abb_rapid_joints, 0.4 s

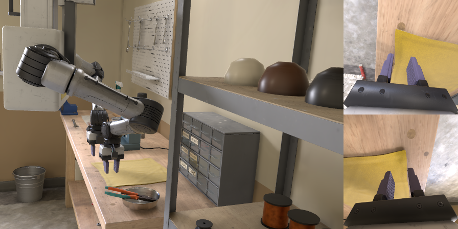R joints 68 -2 -118 104 61 -71 10, 270 89 72, 0 0 -100, -96 -29 0, 31. L joints 61 72 -124 135 33 -60 10, 202 319 71, 0 0 -100, 96 29 0, 31. Torso joints 509. Base. Camera 268 -1371 608, 16 97 -19, 99 -15 7
T_ROB_R: MoveAbsJ [68.4,-2.0,-118.3,104.2,60.7,-71.2,9.8], vmax, fine, tool0;
T_ROB_R: g_MoveTo 31.2;
T_ROB_L: MoveAbsJ [60.6,71.9,-123.8,135.1,32.7,-59.7,10.1], vmax, fine, tool0;
T_ROB_L: g_MoveTo 31.4;
Set_torso [508.5];
Set_base [0.0,0.0,0.0];

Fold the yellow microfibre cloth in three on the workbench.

T_ROB_R: MoveAbsJ [67.7,-2.2,-118.6,103.2,60.3,-70.7,9.5], vmax, fine, tool0;
T_ROB_L: MoveAbsJ [60.0,71.3,-123.7,134.1,32.3,-59.1,10.5], vmax, fine, tool0;
Set_base [-0.1,0.2,0.0];
